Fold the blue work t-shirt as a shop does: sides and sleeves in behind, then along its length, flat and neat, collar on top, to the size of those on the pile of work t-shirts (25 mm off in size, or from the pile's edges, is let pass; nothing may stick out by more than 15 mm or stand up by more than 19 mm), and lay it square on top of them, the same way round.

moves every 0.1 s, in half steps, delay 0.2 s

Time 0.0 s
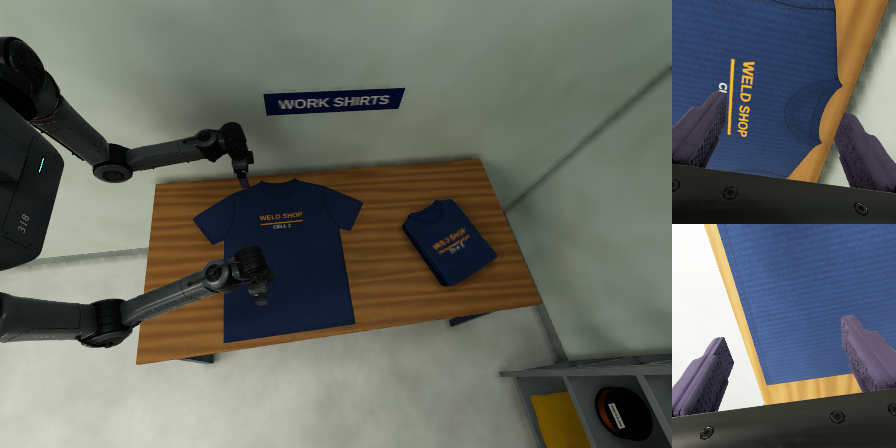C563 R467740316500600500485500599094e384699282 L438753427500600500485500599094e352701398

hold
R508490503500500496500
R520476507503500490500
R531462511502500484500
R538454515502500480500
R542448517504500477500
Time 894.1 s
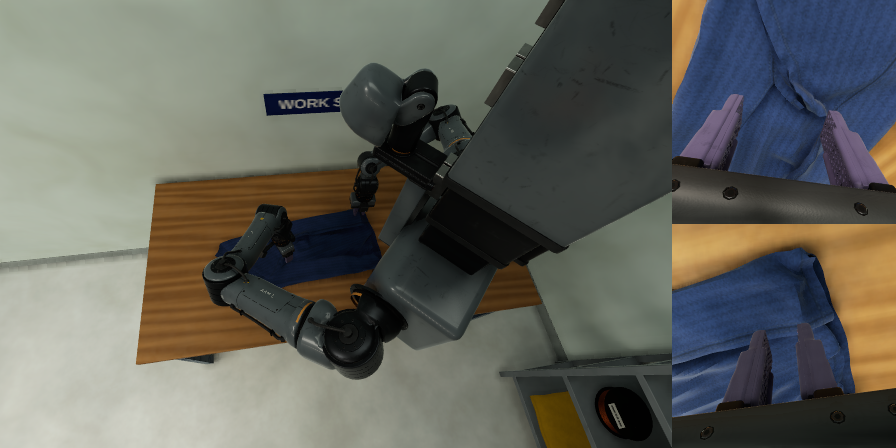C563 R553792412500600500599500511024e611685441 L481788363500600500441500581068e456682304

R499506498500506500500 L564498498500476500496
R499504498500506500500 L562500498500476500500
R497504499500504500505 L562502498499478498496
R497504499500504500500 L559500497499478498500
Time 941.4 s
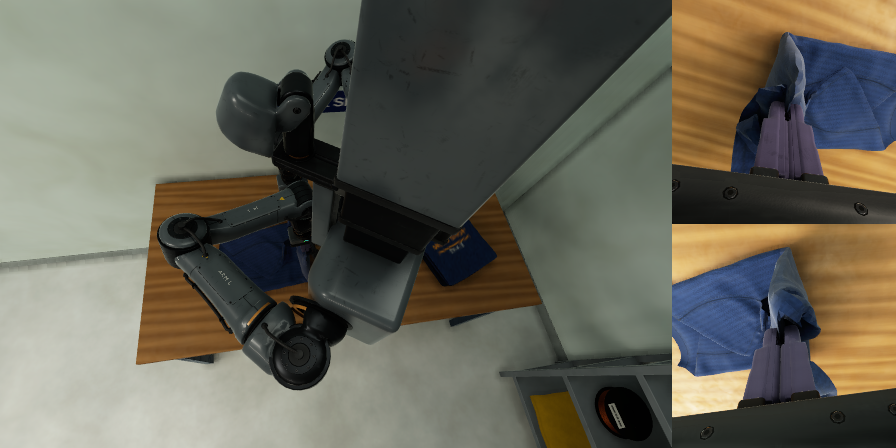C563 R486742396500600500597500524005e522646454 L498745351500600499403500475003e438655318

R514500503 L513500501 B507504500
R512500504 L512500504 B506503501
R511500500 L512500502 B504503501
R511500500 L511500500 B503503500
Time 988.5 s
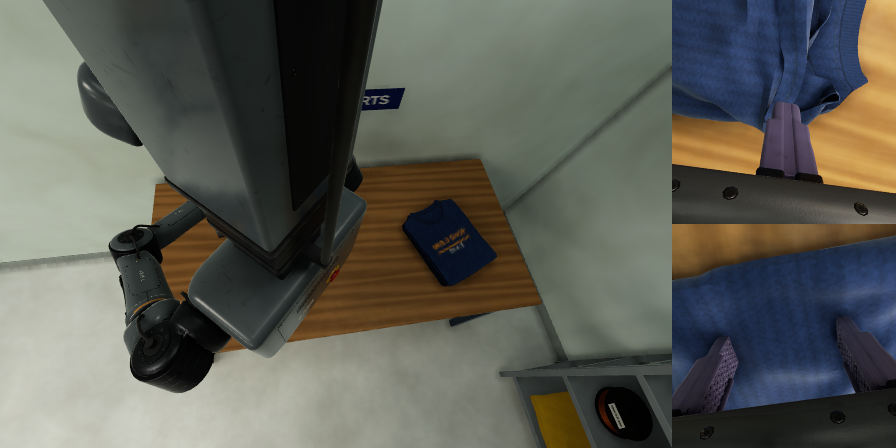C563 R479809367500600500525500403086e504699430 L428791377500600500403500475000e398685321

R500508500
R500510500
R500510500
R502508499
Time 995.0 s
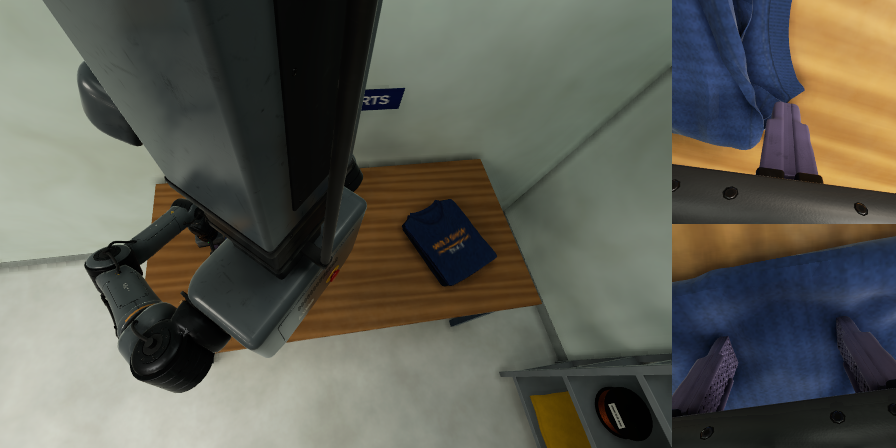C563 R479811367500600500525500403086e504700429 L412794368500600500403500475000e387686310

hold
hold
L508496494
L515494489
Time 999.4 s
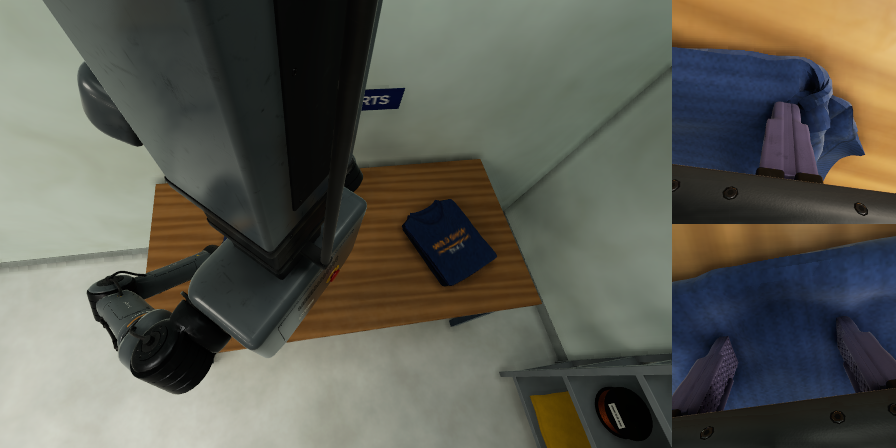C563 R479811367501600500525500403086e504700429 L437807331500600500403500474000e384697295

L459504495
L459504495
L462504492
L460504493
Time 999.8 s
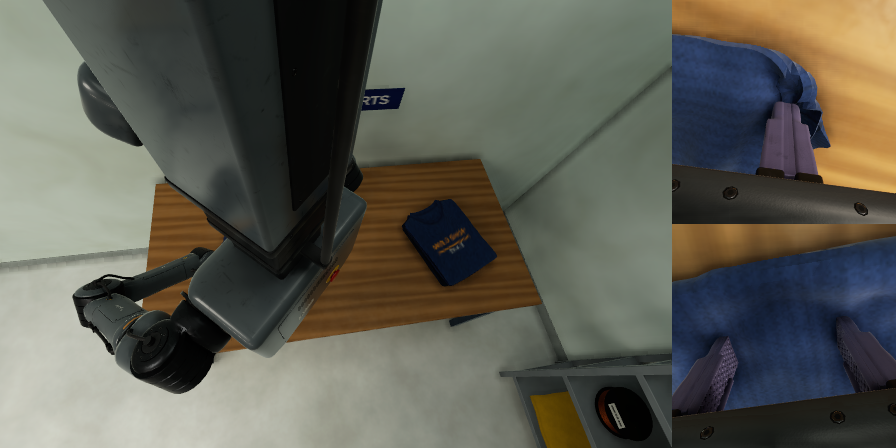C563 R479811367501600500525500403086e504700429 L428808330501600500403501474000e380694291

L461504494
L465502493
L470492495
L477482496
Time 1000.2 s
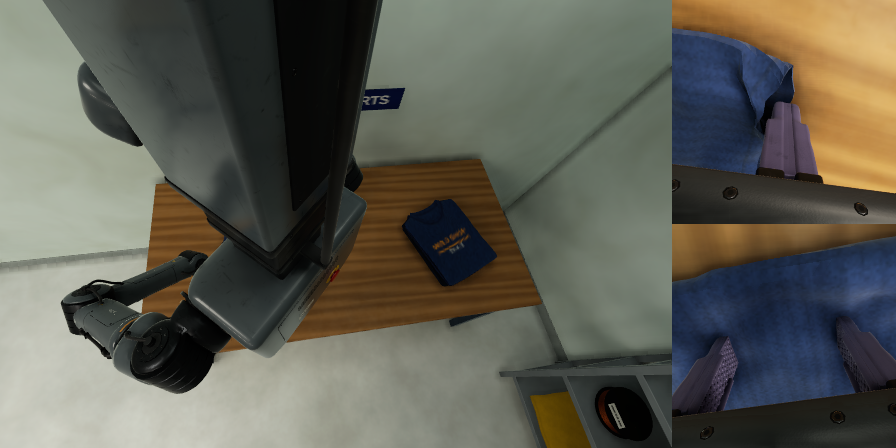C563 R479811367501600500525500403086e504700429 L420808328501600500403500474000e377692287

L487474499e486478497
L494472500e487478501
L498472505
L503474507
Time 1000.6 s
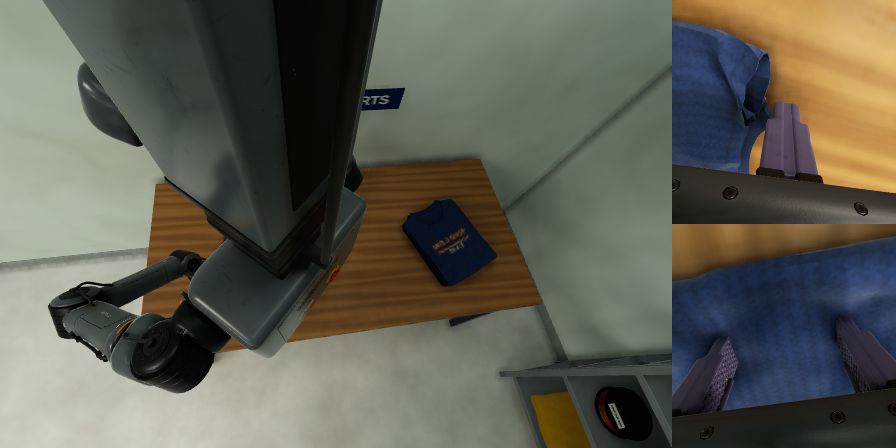C563 R479811367501600500525500403086e504700429 L417803328501600500403501474000e374688286

L506478510
L509480511
L512480513
L512482514
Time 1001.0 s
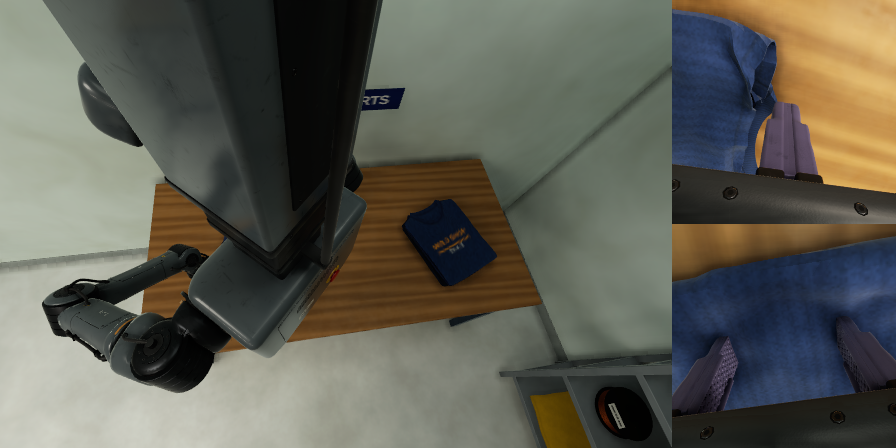C563 R479811367501600500525500403086e504700429 L418798330501600500403500474000e373686287

L514484514
L514486514
L510492509
hold
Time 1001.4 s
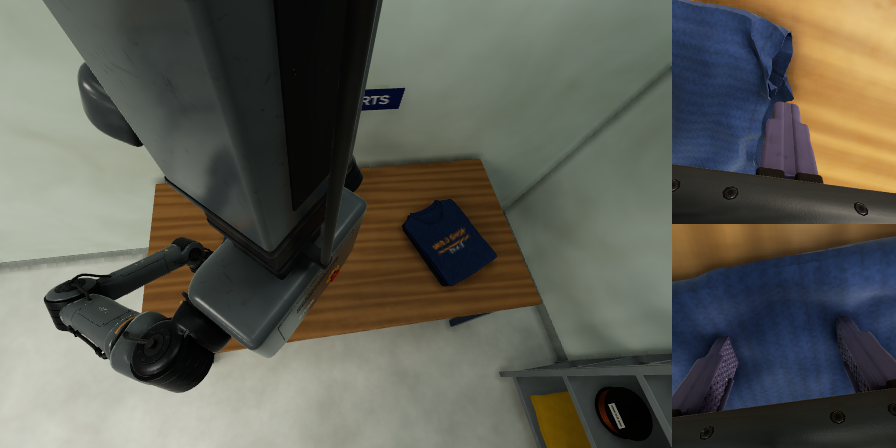C563 R479811367501600500525500403086e504700429 L421794334500600500403500474000e374685291

L499500498
hold
R502504499 L501500497500500500514
R503490501 L507498497500500500506
R503472501498500501500 L516494496500500500508
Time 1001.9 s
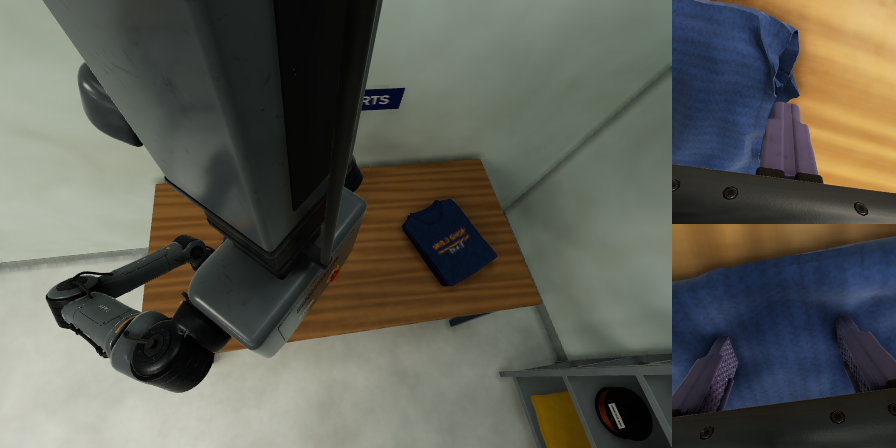C563 R479811367501600500525500403086e504700429 L421794334500600500403500474000e375685291

R503458501 L521494498
R502452499 L524494496500500500509e505498513
R500458500500498500500 L526494494
R498468501500494500503 L526496496500500500504
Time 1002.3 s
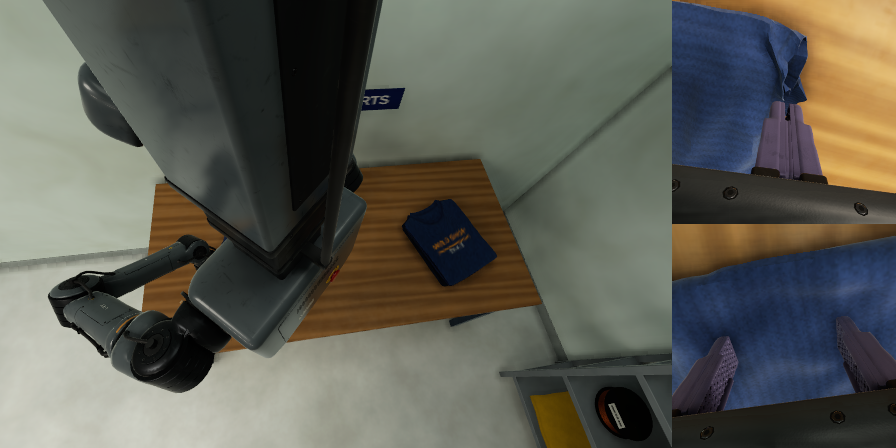C563 R479802367500600500525500403086e506697432 L425793333500600500403500474010e375685293

R496476506500484500500e489484509 L529496497
R491480510500476500495e484480509 L531496496500500500504
R485484517500472500500e487480510 L529498497
R480484521500470500487 L527500498500502500504
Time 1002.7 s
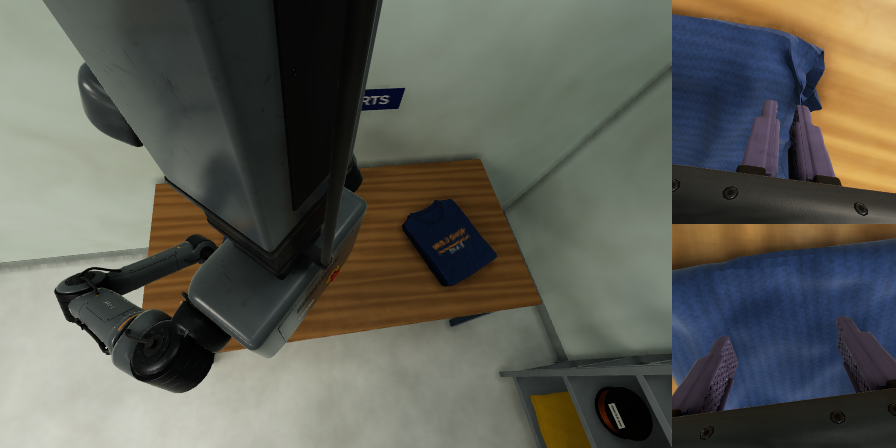C563 R478796369500600500536500407088e504693434 L432791332500600500403500474018e377687295

R476484527500468500500 L526500500
R470486532500468500479 L527498502501500502503
R467490535500468500500 L527500502
R465490531500466500494 L525504503
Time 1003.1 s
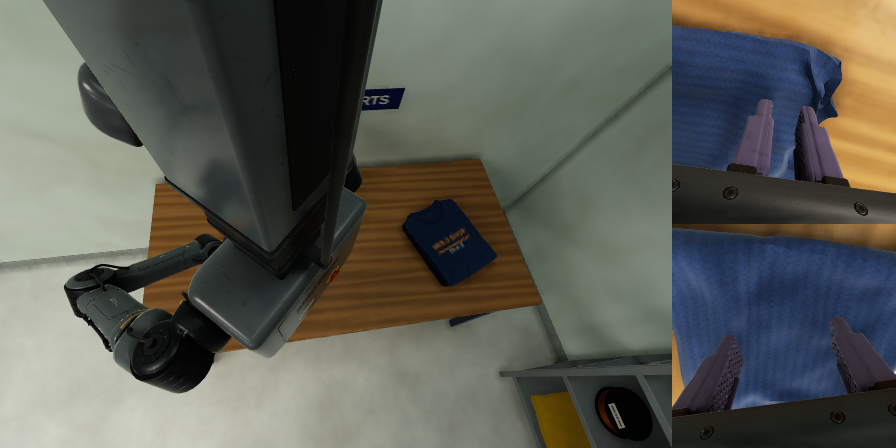C563 R473793374500600499557500418068e502688436 L438791332500600500403500475025e380689298

R464492528500466500500 L520510502
R463496521500466500496e473480502 L517516504500500500505
R465498514500466500500 L517518504
R465500510503466501495 L515520505
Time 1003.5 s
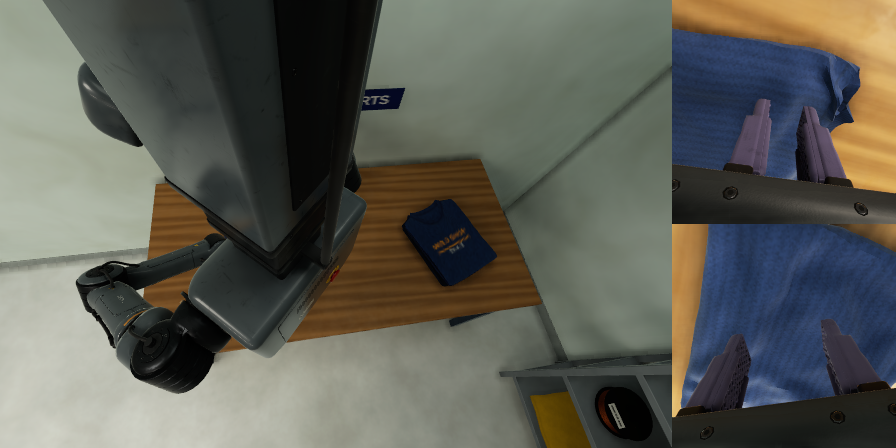C563 R465791380500600499576499435058e498684437 L442793333500600500403500475030e384692301

R467500505502464499500 L512520504
R465500504500464500496 L510516503
R461502501500466500500 L505508502
R461502501500466500496
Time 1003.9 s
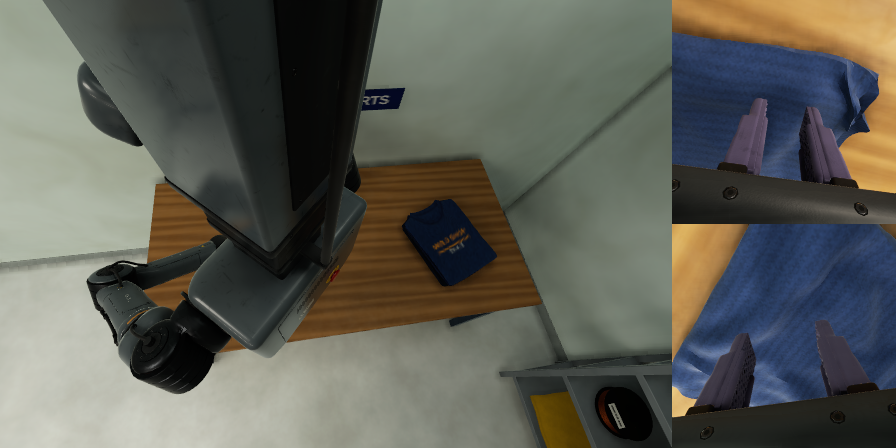C563 R457791382500600500591500459049e491682436 L445797334500600500403500475030e387695302

R459502500500466500500
R461504501500468500496e463490489
R463504500500468500500
R462504498501470502497
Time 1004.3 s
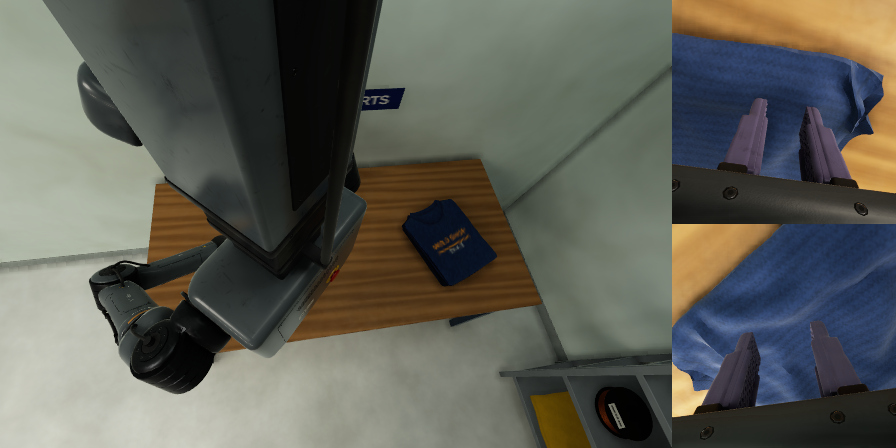C563 R449792382501600500599499483041e483681433 L446798334500600500403500475030e387695302

R466504497500470500500
R469504498500472500497
R471506499500474500500
R475508497500476500500
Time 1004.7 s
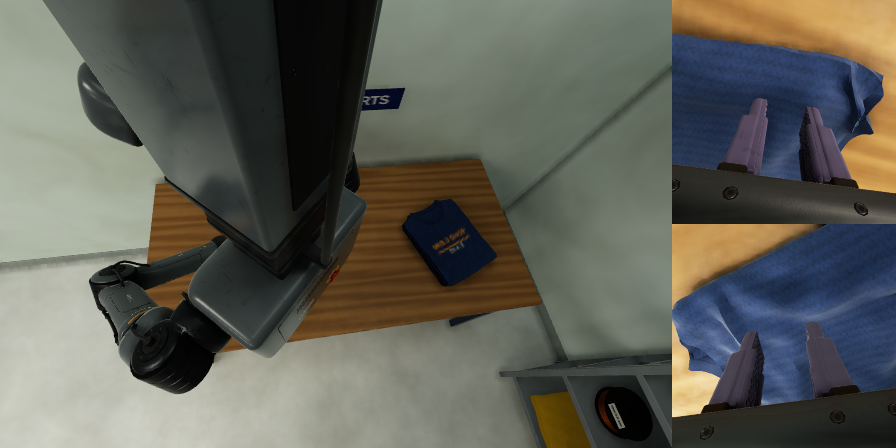C563 R441793381500600500600500506035e476680430 L446798334500600500403500475030e387695302

R476512495500480500500
R479516496500486500496
R482522494500490500500
R485524495500492500500
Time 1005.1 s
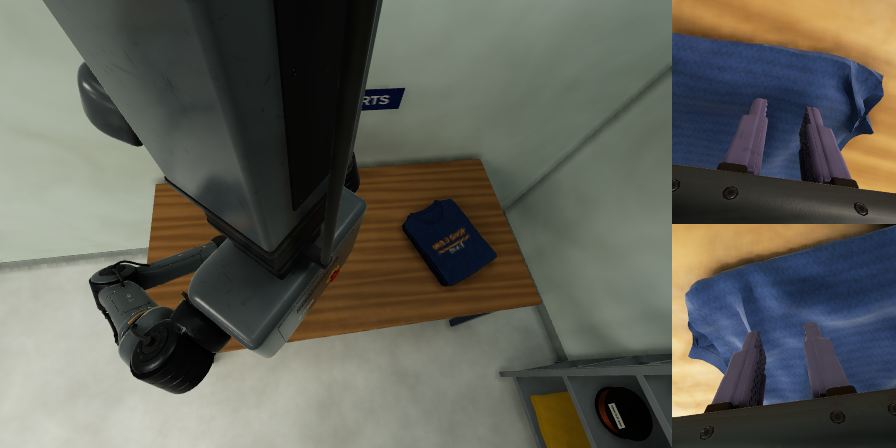C563 R436795381501600500598499521031e472680427 L445798334500600500403500475030e387695302

R492514497
R498504501501498502500
hold
R500500500
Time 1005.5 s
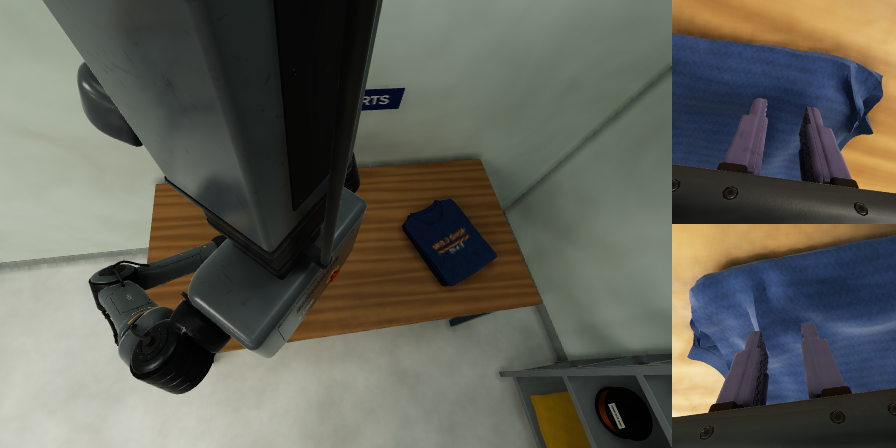C563 R434799380500600500597500525031e470682425 L445798334500600501403500475030e387695302

hold
R499504498 L498506501
R500510500 L500510500
R500514500 L500514500
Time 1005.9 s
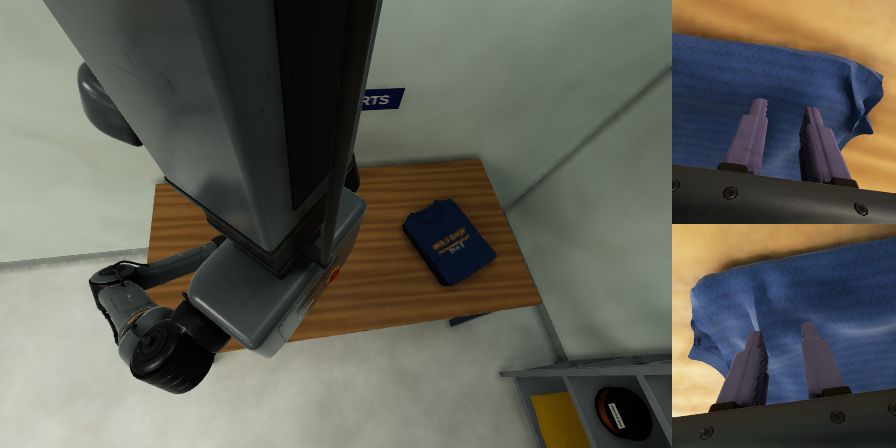C563 R434799380500600500597500525031e470682425 L445798334500600501403500475030e387695302

R500514500 L500516500
R500516500 L500518500e506504504
R500518500 L500520500
R500518500 L501522502499500498500
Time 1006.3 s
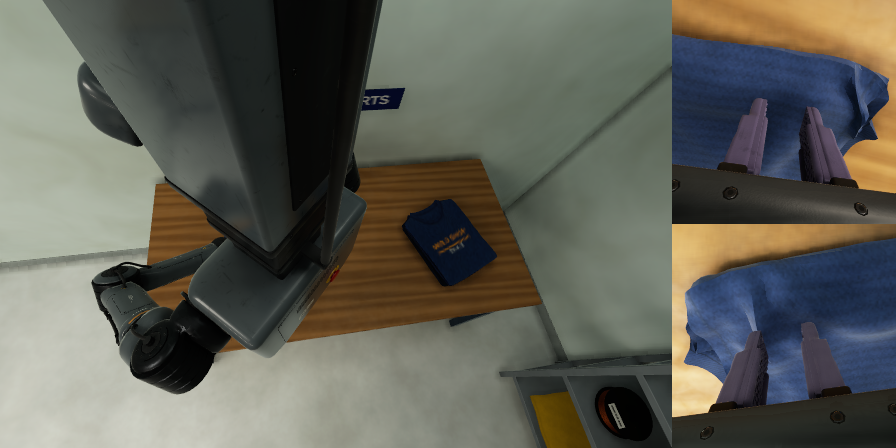C563 R434802380500600500597500525031e470684424 L445802334500600500403500475030e388696302

R500518500498500501500 L500522500
R500520500 L500520500500500500500
R498518501e494506492 L500518500
R497516499 L500518500
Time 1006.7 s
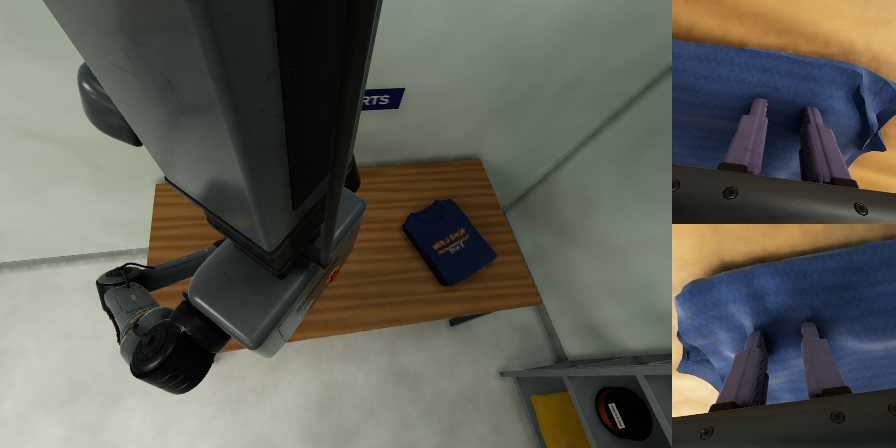C563 R434807380500600500597500525031e470687422 L445806334500600500403500475030e389698301

R498516501 L500518500
R503514501 L500516500
R502512499 L502512499
R500508500 L500508500
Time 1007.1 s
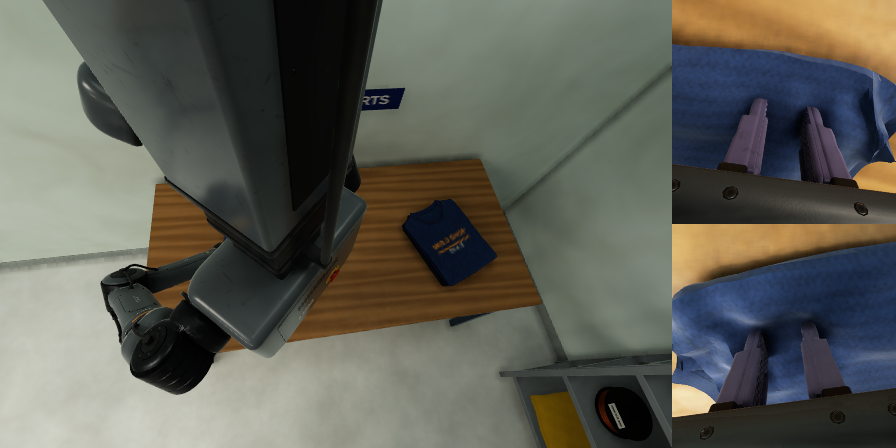C563 R433810380500600499597500525031e469688421 L445810334500600500403500475030e391700301

hold
hold
B501501500
B505508498
B513520496
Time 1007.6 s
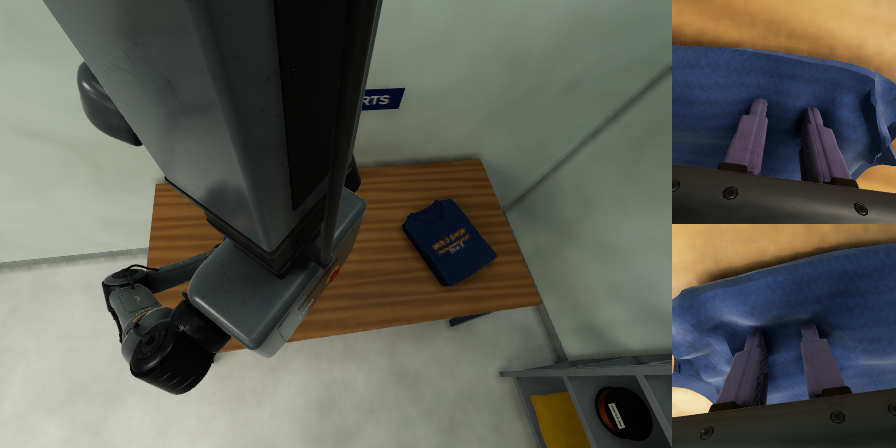C563 R433810380500600499597500525031e469689420 L445810334500600500403500475030e391700301

L492504497 B521531494
B523535493
B519530494
B511517496
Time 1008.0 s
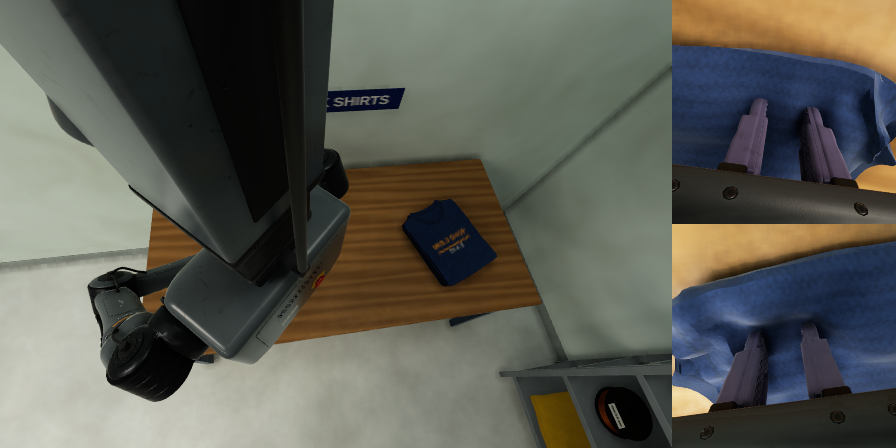C563 R421810376500600500597500524031e458689416 L433810330500600500403500477030e378700298

hold
hold
hold
hold
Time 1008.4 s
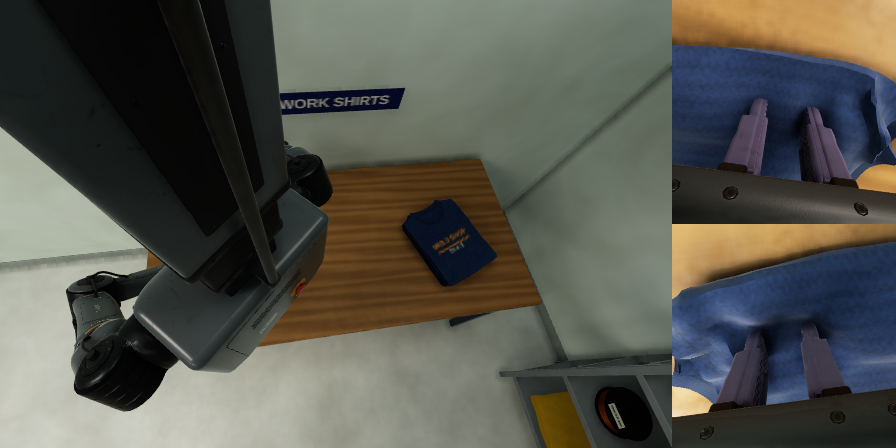C563 R417810374500600499597500523031e454689414 L428810328500600500403500477030e373700297

hold
R503500501500500500500 L503500501
hold
B502503499
L502502499 B506512498
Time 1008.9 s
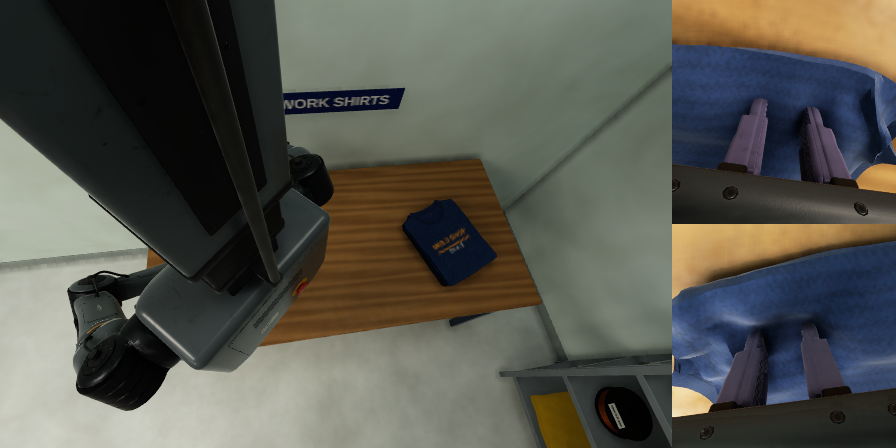C563 R417810374499600499597501523031e454689414 L428810328500600500403500477030e373700297

B512523495
B518534493
B524543491
B527549490
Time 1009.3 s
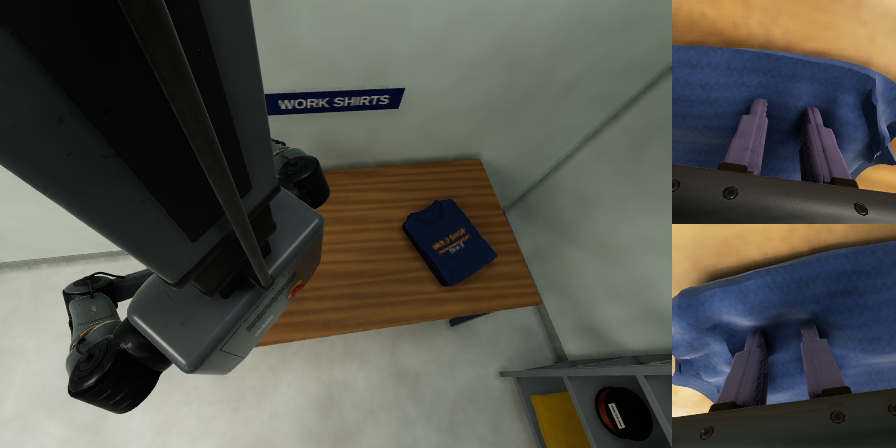C563 R412810372500600499598500522031e447689410 L423810326501600500402501478030e364700294

B529553489
B530555488
R497502497 B529553489
B527550490
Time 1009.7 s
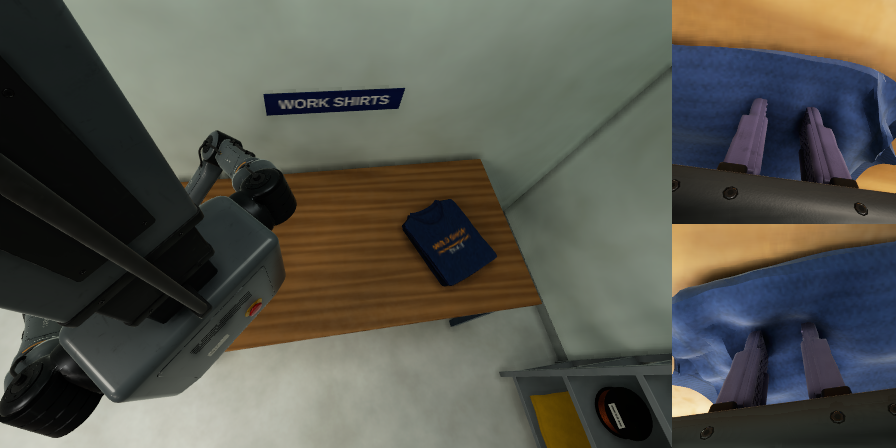C563 R391810363500600499598501519031e427689400 L400810317500600500402500481030e340700286

B524544491
B519536492
B514525494
B508514497
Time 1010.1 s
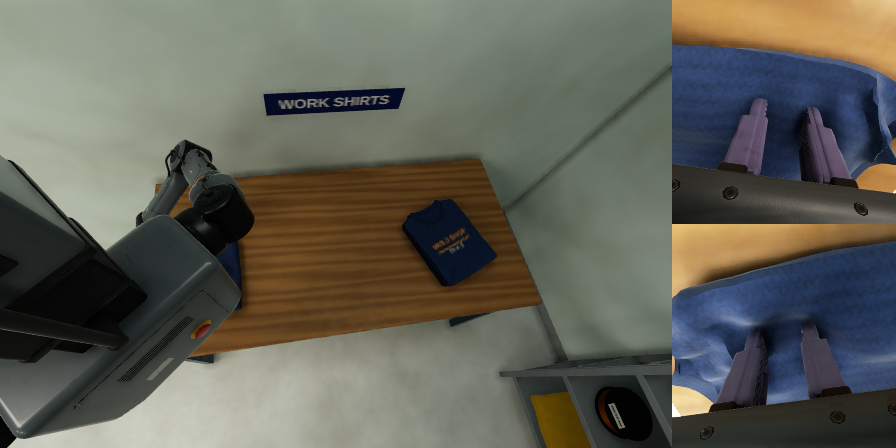C563 R370810355499600499599501516031e409689392 L378810309500600500401500484030e319700281

hold
hold
R502500499 L502500499 B500500500
hold
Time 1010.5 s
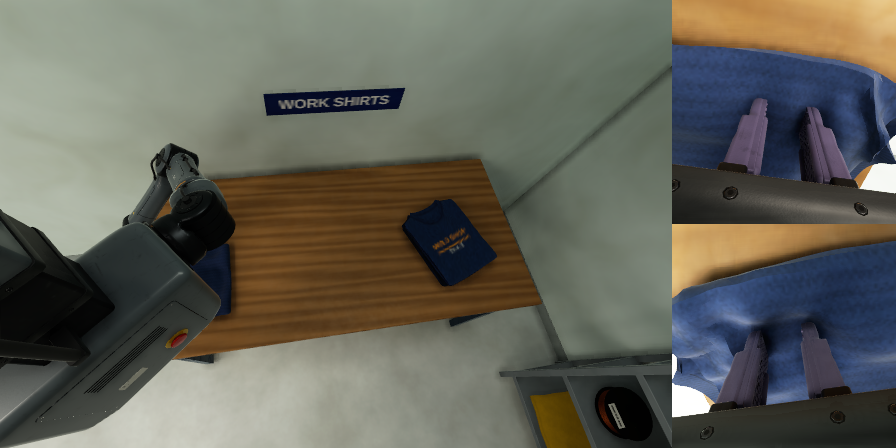C563 R365810354499600499599501515031e406689391 L373810307500600500401500485030e315700280

hold
hold
R497502499 L497502499
R496502500 L495502498
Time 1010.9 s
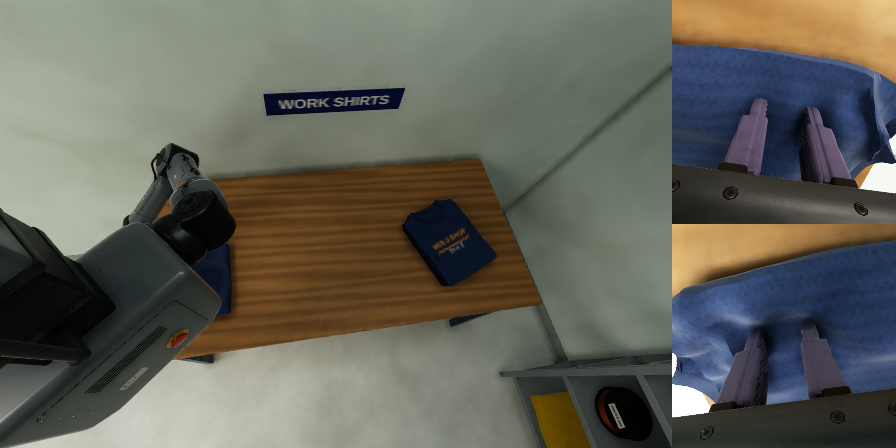C563 R365810354499600499599501515031e406688391 L373810307500600500401500485030e315700280

R491502499 L491502499
R488502496 L488502498
R486502497 L484502498
R486502497 L483502496
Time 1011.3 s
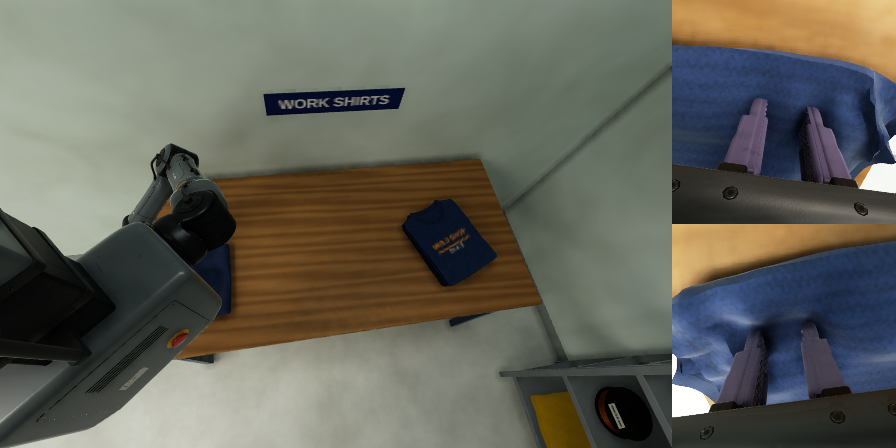C563 R364810354500600499599500515031e405689390 L372810307500600500401500485030e314700279

R483502496 L483502496
R483502496 L483502496
R483502496 L483502496
R481502497 L484502498
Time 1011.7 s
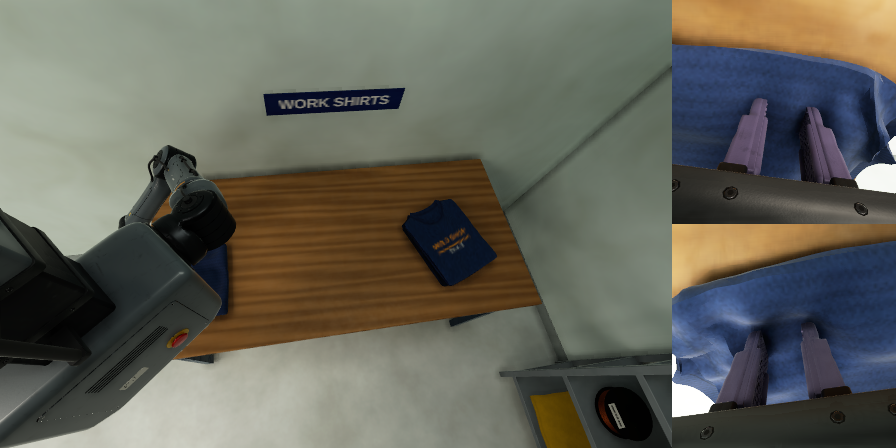C563 R362810353500600499599500515031e403689388 L369810307501600500401501485030e312699278

R481502497 L482502499
R484502498 L481502497
R484502498 L483504496
R484502498 L486504497
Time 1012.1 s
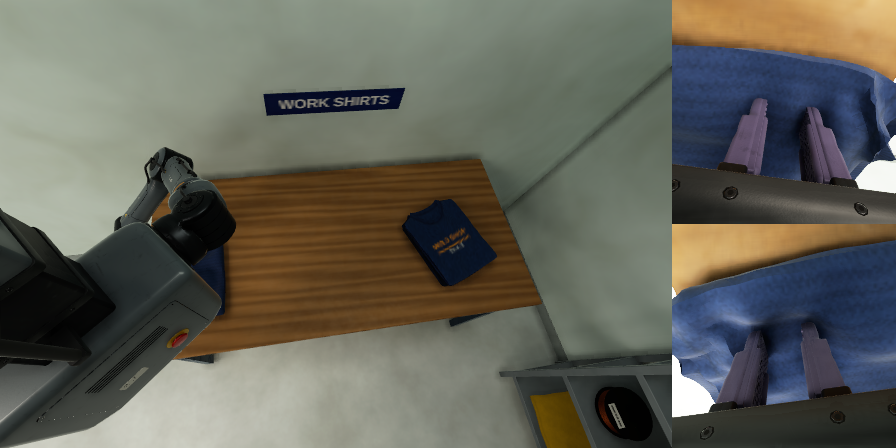C563 R359810353500600499599500515031e401689387 L366810306501600500401501485030e310698276

R486502497 L484502498
R486502497 L484502498
R488504496 L486504497
R490504497 L488504496
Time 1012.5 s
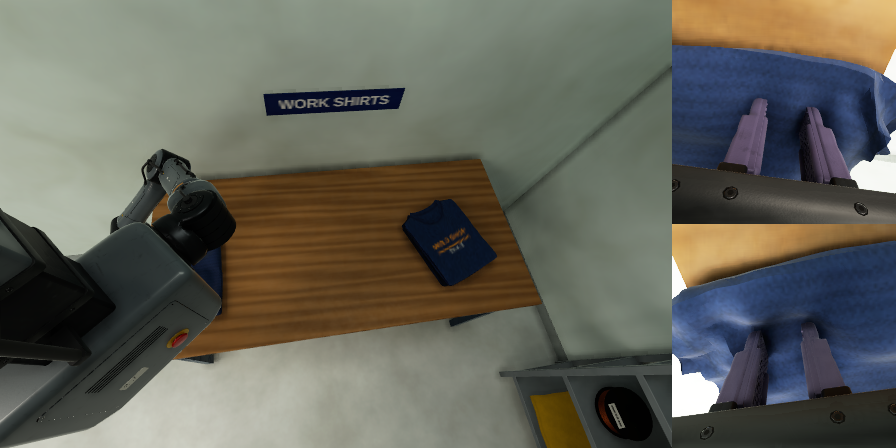C563 R356810352500600499599500515031e400690385 L364810306501600500401501485030e309697275

R493502499
hold
hold
hold
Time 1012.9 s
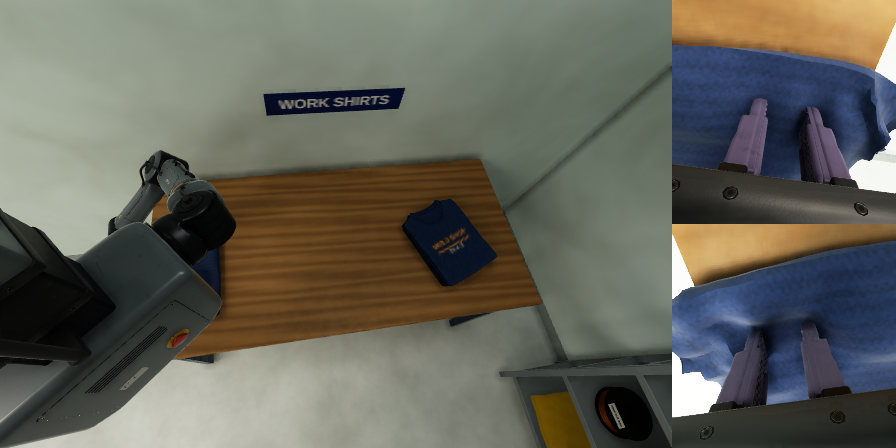C563 R355810352500600499599500515031e399690385 L362810306501600500401501485030e308697275

hold
R497500499 L496500500
R497492499e497488497 L497492499e500486504
R497478499e497476497 L497478499e500472504
R496466500e498464496 L498466501e501462502
R498456501e500458500 L498456501e497456499
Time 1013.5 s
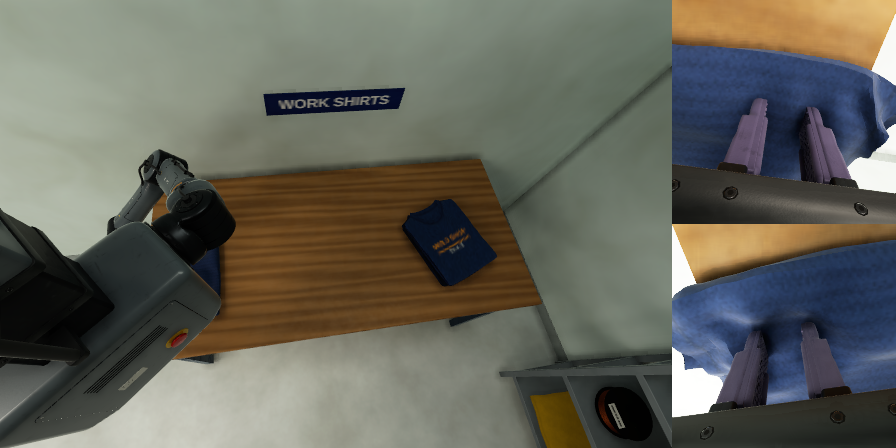C563 R354808352500600499599501515031e399687385 L362808305500600500401500485030e308694275

R500446500e500452504 L500446500e495452498
R500448500e500452504 L500448500e496454500
R500456500e500458500 L500456500e498458501
R502464499e499464498 L500464500e502462499
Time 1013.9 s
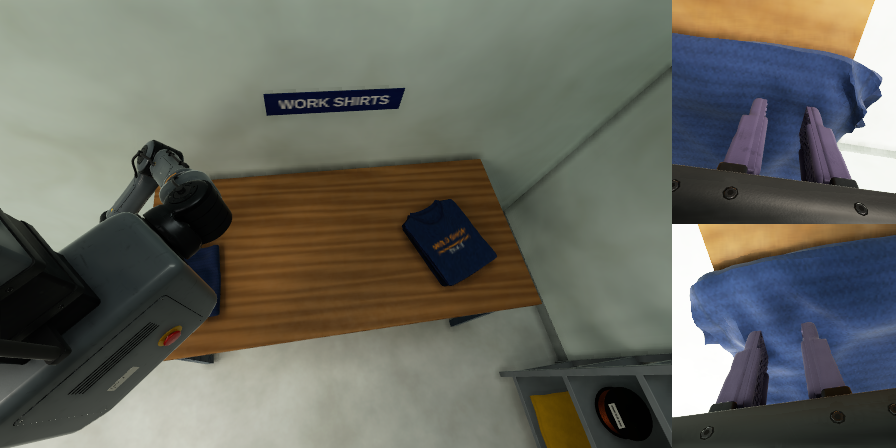C563 R354797352499600500599501515031e399677385 L362797305500600500401500485030e307684275

R502464499e499462498 L500464500e502462499
R500460500e499460498 L502460499e500460500
R500458500e499460498 L502460499e500458500
R500458500e500458500 L500458500e500456500
